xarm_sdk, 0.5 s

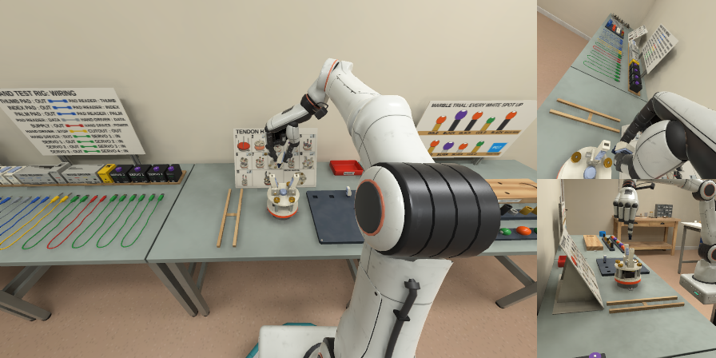R 600 123 267, 1 0 -100, 29 96 0, 6, tips 21 46 176, 22 83 178, 9 64 89, -15 61 80, -31 59 73. Base. Camera 27 158 620, 78 1 -62, 1 -100 0
arm.set_servo_cartesian([600.3, 122.6, 266.7, 179.9, 0.6, 163.1])
arm.set_gripper_position(36)
arm.move_thumb(21.1, 46.3, 176.2)
arm.move_index(22.3, 83.0, 178.0)
arm.move_middle(9.1, 63.9, 89.0)
arm.move_ring(-14.7, 61.1, 79.7)
arm.move_little(-30.9, 59.0, 72.6)
base.move(0.0, 0.0, 0.0)

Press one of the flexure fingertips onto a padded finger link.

arm.set_servo_cartesian([595.7, 148.6, 235.7, 178.9, -0.6, 179.7])
arm.set_gripper_position(0)
arm.move_thumb(24.1, 60.4, 172.2)
arm.move_index(24.6, 68.2, 173.1)
arm.move_middle(9.0, 63.8, 88.8)
arm.move_ring(-15.0, 61.7, 79.2)
arm.move_little(-30.2, 58.8, 73.0)
base.move(0.0, -0.1, 0.0)
